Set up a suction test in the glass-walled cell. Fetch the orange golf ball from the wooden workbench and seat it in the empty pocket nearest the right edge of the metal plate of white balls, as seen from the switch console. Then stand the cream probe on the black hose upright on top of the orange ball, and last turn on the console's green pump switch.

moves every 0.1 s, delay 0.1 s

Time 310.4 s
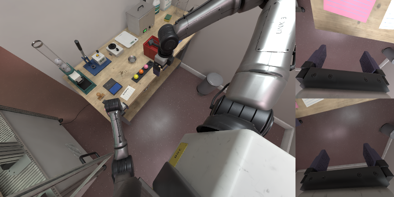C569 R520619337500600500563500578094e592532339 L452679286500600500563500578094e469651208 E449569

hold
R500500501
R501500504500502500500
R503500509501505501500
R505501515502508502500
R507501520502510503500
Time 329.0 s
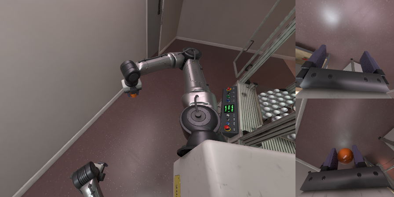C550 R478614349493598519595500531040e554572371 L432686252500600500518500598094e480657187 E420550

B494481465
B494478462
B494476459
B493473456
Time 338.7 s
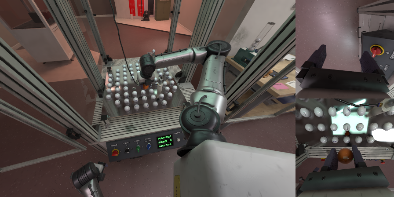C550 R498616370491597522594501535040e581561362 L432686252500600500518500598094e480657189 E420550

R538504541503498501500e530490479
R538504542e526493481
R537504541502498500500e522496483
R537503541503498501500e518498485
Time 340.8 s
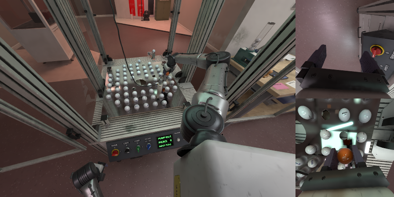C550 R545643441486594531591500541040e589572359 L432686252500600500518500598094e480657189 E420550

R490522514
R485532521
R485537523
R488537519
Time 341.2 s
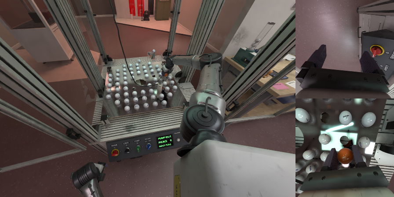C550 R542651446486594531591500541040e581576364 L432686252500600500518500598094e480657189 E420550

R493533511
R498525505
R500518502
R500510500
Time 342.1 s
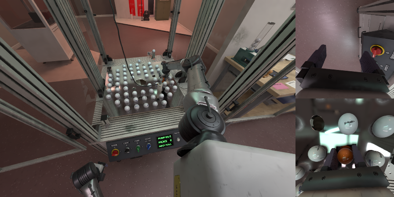C550 R538666451486594531591500541040e566582369 L432686252500600500518500598094e480657189 E420550

hold
hold
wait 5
R500500500500500500518
hold
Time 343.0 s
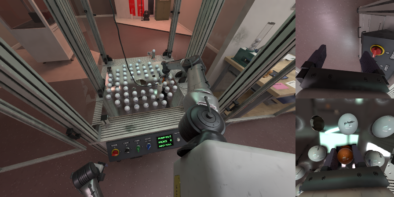C550 R538666451486594530591500541040e566582369 L432686252500600500518500598094e480657189 E420550

hold
hold
R500500500
hold
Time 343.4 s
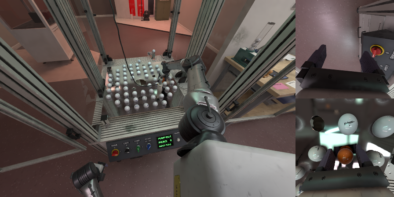C550 R538666451486594530591500541058e566582369 L432686252500600500518500598094e480657189 E420550

hold
R500492501501499500500
R500480501
R501466499500501500504
R501454496498504499500
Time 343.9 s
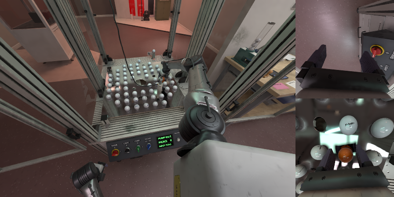C550 R538661451486594531591500542058e571580368 L432686252500600500518500598094e480657189 E420550

R502446493497507498500
R502443490496508498500
R500446483495509499500
R496452473494510499500
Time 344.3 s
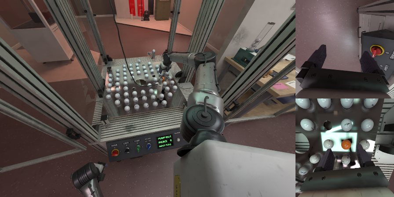C550 R539642449490595529594499535062e578574365 L432686252500600500518500598094e480657188 E420550

R492464461494510499500e524487487
R488476452495510499500
R486487446495509499500
R485493443495509499500
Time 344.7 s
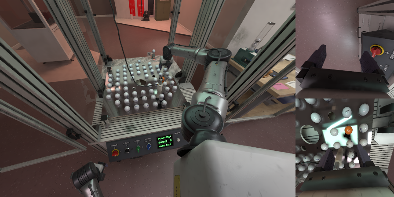C550 R536626435495597524598500521062e588568360 L432686252500600500518500598094e480657188 E420550

R486499444495507499500
R488505446496505500500e516495488
R492511452497503500500
R495514460
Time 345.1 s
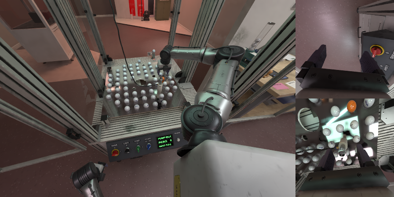C550 R531624412498598519599499511062e595563354 L432686252500600500518500598094e480657188 E420550

R497512473
R499506488
hold
hold
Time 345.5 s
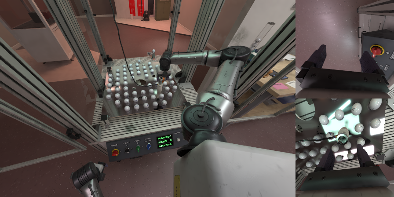C550 R529628401499598518599499510062e598562352 L432686252500600500518500598094e480657189 E420550

R499501500500500500496
R498508506
R497516513499500500492
R497521518
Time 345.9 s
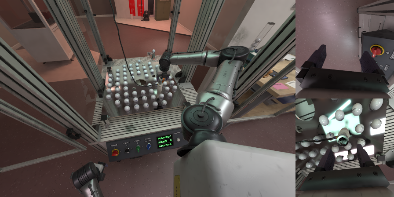C550 R529630403499598518599499510059e597563353 L432686252500600500518500598094e480657189 E420550

R497522517
R498520512500500501500
R499516507e494508505
R500509504
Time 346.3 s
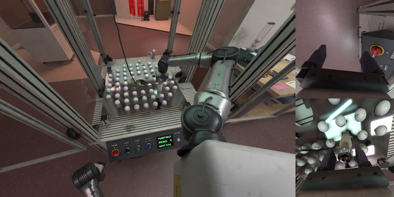C550 R528639408498599517599500510054e592565357 L432686252500600500518500598094e480657188 E420550

R500503501500500500503
hold
R500499500500500500460
R500500500500500500460
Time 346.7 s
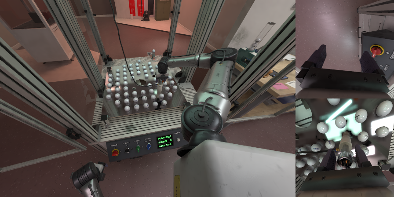C550 R528640409498599517599501510054e591567357 L432686252500600500518500598094e480657188 E420550

R500500500500500500460
R500500500500500500460
R500500500500500500460
R500500500500500500460
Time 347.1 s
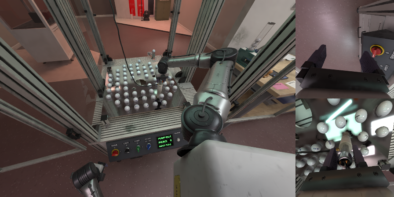C550 R528640409498599517599501510039e591567357 L432686252500600500518500598094e480657189 E420550

R500500500500500500466
hold
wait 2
R499487500
R500473501
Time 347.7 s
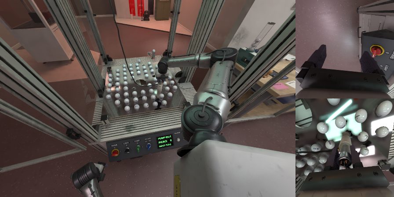C550 R528640409498599517599501510031e591567357 L432686252500600500518500598094e480657189 E420550

R502461509501500500500
R506458519
R510470533e496502503
R514486544500500501500
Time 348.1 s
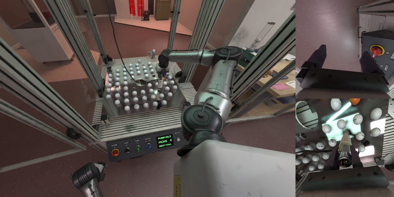C550 R529627412498598517599500510031e593564356 L432686252500600500518500598094e480657189 E420550

R516497550499500502500
R517499552
R516499552500501502500
R515500550
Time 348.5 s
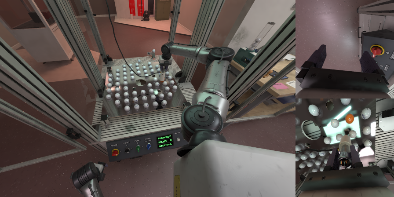C550 R535624431496599515599502510031e586567360 L432686252500600500518500598094e480657189 E420550

R513505541501500501500
R510511531501500501500
R506515518
R502516507500500500500
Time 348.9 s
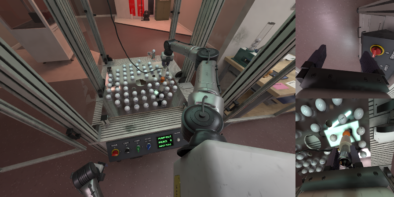C550 R541626448494599516599505510031e575571366 L432686252500600500518500598094e480657189 E420550

R500510501
R500503500
hold
hold
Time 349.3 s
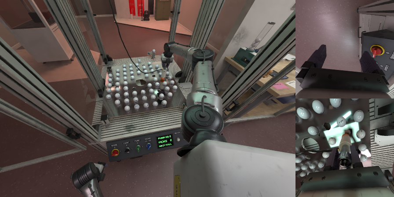C550 R541631450494599515599504510031e572572367 L432686252500600500518500598094e480657189 E420550

hold
R500502501
R501504501500500501500
R501504501
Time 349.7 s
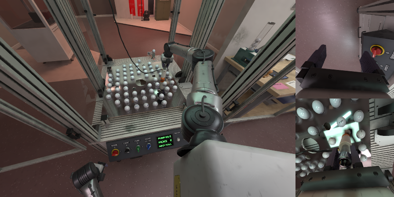C550 R541631450494599515599504510031e572573367 L432686252500600500518500598094e480657189 E420550

R501503501
R499503501
R499503500
R500502500
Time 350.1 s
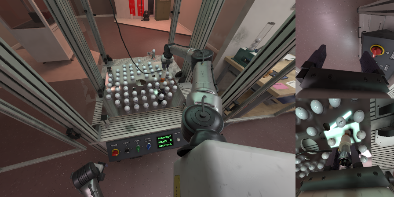C550 R541633450493599515599505510031e572573368 L432686252500600500518500598094e480657189 E420550

R501501501
hold
hold
hold
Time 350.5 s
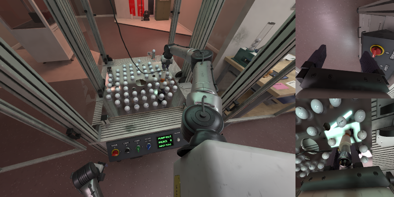C550 R541634450492599515599506510031e572573368 L432686252500600500518500598094e480657189 E420550

R500499500500500500500
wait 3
R500500500500500500515
R500500500500500500512
hold
hold
R500500500
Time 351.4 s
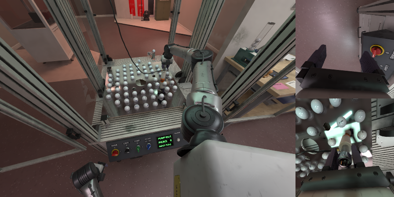C550 R541634450492599515599506510041e572573368 L432686252500600500518500598094e480657188 E420550

hold
hold
hold
R500500500500500500519 L506501504502504502496
R500500500500500500527 L513501507504508504490
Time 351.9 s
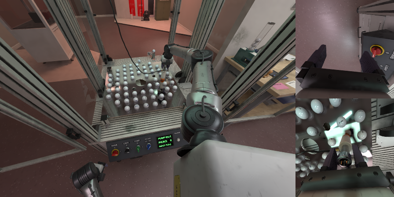C550 R541634450492599515599506510043e572573368 L432686252500600500518500598094e480657189 E420550

R501499500500500499500 L520503510506512506500
R501497500 L523503512508514508488
R500492500 L525504514508516508500
R500487500 L525503515508516508494
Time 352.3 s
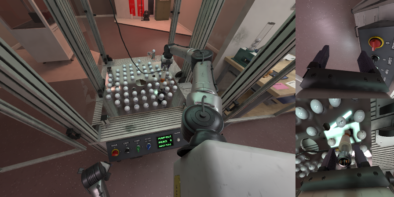C550 R541633450493599515599505510059e572573368 L440687257491599510536493593078e486661184 E420550

R500482500 L525503515508516508500
R500478500 L525503514508516508494
R500476500 L526503514508516508500
R500473498 L526503514509516508494
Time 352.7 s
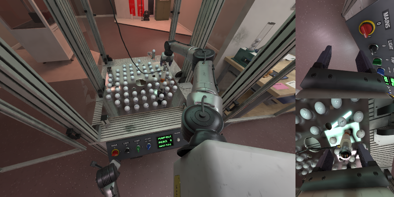C550 R541625450493599515599505510070e573571367 L451688263484596524557489581066e491664179 E420550

R500467489 L526502514509516508500
R501461478501498499500 L526502514508516508494
R502462467501493498500 L527503514508516508500
R502467461501488497500 L526503514509516508494
